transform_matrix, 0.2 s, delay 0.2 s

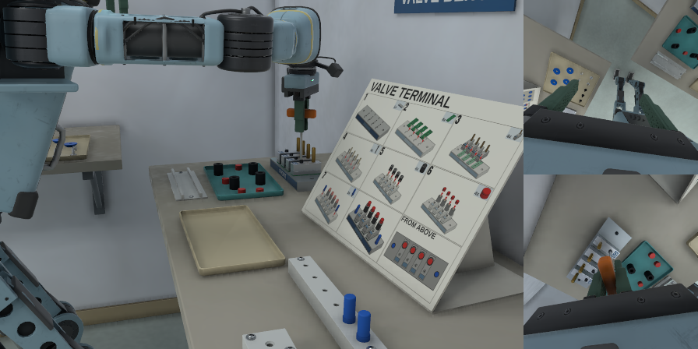R 609 -188 141, 0 0 -100, -80 -60 0, 15. L 330 279 391, 0 0 -100, 0 -100 0, 110. Base. Camera -84 -1206 381, 48 83 -28, 87 -50 -1
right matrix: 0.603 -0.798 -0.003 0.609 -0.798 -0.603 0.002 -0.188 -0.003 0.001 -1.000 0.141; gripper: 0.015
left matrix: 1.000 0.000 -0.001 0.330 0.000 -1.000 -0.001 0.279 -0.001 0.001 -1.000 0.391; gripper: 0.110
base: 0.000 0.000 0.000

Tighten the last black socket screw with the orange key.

right matrix: 0.999 -0.050 -0.001 0.609 -0.050 -0.999 0.000 -0.189 -0.001 0.000 -1.000 0.139; gripper: 0.000
left matrix: 1.000 0.000 -0.001 0.330 0.000 -1.000 0.000 0.279 -0.001 0.000 -1.000 0.391
